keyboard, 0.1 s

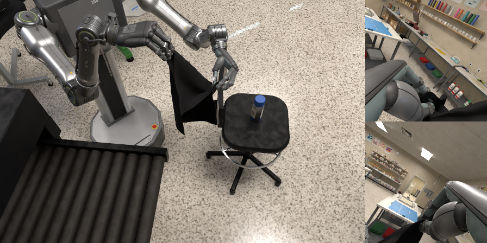R -87 635 726, 67 74 -4, 73 -67 -14, 0, tips 16 49 148, 27 61 150, 5 57 148, -15 58 145, -33 59 130. L 85 901 797, -47 42 -78, -86 0 51, 0, tips 18 -43 148, 25 -60 149, 4 -61 149, -15 -65 144, -33 -71 130. Camera 2145, -5 82 57, 100 7 0

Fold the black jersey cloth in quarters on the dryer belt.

-
